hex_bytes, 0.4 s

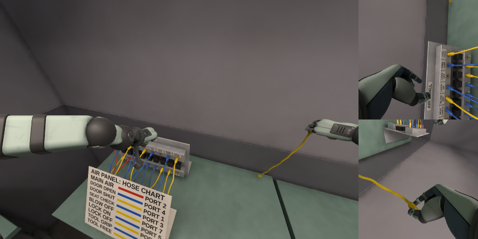R 511 304 354, 33 57 75, -88 -10 47, 4, tips 13 26 104, 14 48 105, 6 38 53, -8 36 47. L -137 387 372, -29 88 38, -71 7 -70, 17, tips 12 -19 105, 13 -60 105, 5 -36 62, -8 -34 55. Base. Camera 1588, 0 58 82, 100 1 0

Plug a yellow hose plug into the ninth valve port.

8038127ED800800800FE88008008008008008008008008008008008007F58138048068047FDC88800800800800800800800800800800800800779D74664
